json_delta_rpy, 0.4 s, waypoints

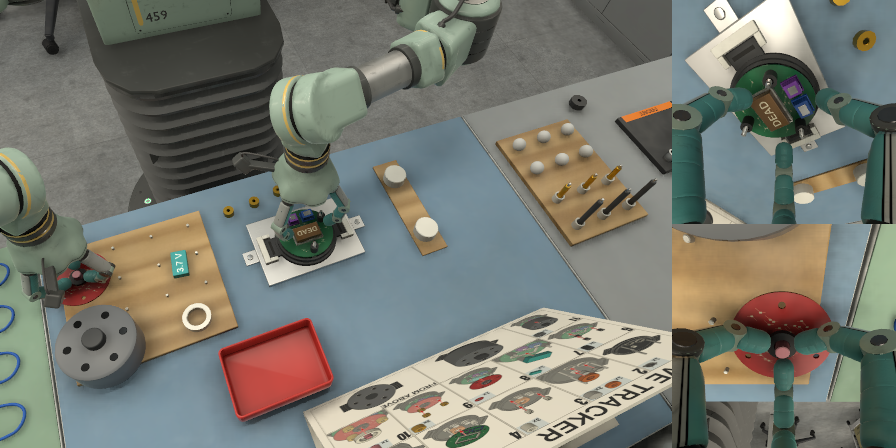R 429 -280 14, 0 0 -100, -50 -87 0, 22, tips 0 -21 132, 16 9 132, -15 9 132. L 477 72 64, 0 0 -100, -100 0 0, 62, tips 0 39 146, 34 -19 146, -34 -19 146. Base. Camera 845 -93 721, -44 27 -86, 40 91 8

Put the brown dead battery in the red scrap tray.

{"right": {"position": {"x": -0.4, "y": 0.3, "z": 49.8}, "rotation": {"roll": -0.1, "pitch": 0.0, "yaw": 0.0}, "grip": 0.25, "thumb": {"thumb_x": 0.0, "thumb_y": -4.1, "thumb_z": 0.0}, "index": {"index_x": 6.7, "index_y": 3.7, "index_z": 0.0}, "middle": {"middle_x": -7.5, "middle_y": 4.3, "middle_z": 0.0}}, "left": {"position": {"x": 0.5, "y": 1.0, "z": -15.5}, "rotation": {"roll": 0.0, "pitch": -0.4, "yaw": 0.9}, "grip": 0.44, "thumb": {"thumb_x": 0.0, "thumb_y": 0.1, "thumb_z": -0.1}, "index": {"index_x": 0.0, "index_y": -0.6, "index_z": 0.1}, "middle": {"middle_x": -0.4, "middle_y": -0.1, "middle_z": 0.1}}, "base": {"forward": 0.1, "left": 0.0, "turn_left": 0.0}}
